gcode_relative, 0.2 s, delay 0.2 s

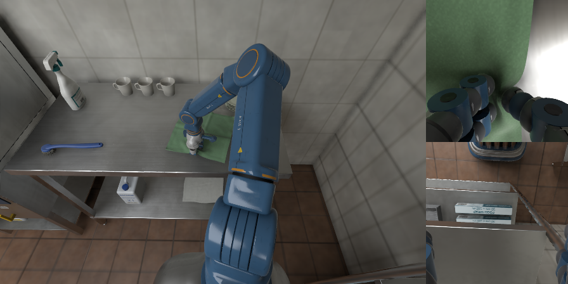R 379 11 1101, 0 0 -100, 0 100 0, 115, tips 0 -72 116, 15 70 117, -15 70 117. L -100 598 929, 1 5 -100, -22 -97 -5, 4, tips 0 16 117, 16 -11 121, -15 -11 121. Camera -21 75 1634, -1 62 -79, 100 1 0

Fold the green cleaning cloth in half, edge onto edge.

T2 G91 G1 X0.1 Y1.5 Z-0.1 A0.5 B0.0 C0.0 S55.9
T2 M100 (thumb) 0.0 2.0 -0.5
T2 M100 (index) 0.0 -0.9 -0.6
T2 M100 (middle) 0.0 -1.4 -1.0
